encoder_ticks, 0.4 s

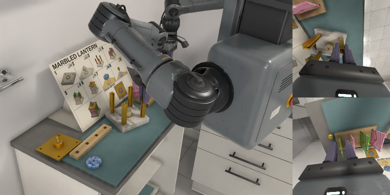R joints 108 38 -118 85 -74 15 120, 555 -289 160, 0 0 -100, -27 96 0, 28. L joints 107 -1 -116 91 -66 16 -97, 446 -32 126, 0 3 -100, -99 15 0, 15. Torso joints 605. Camera -307 769 824, 58 -62 -53, -71 -70 6
3272,2485,707,3018,1201,2219,3412,28,3260,2041,731,3088,1301,2230,944,15,605

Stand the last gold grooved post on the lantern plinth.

3273,2485,707,3018,1200,2220,3412,28,3256,2044,730,3094,1307,2220,948,34,605
